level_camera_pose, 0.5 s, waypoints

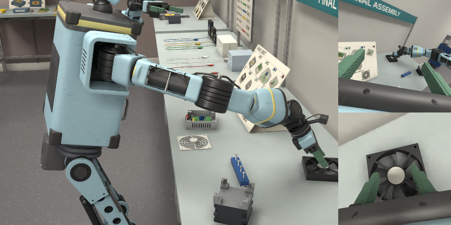R 498 705 1245, 60 79 -9, -15 1 -99, 60. L 3 296 1832, 75 7 -66, -65 -14 -75, 110. Base. Camera 756, -1 39 92, 100 2 0
R625676561560579491485501401060 L501574708575507434435486425110 B500500500

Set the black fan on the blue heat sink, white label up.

R626680561560579491484500401060
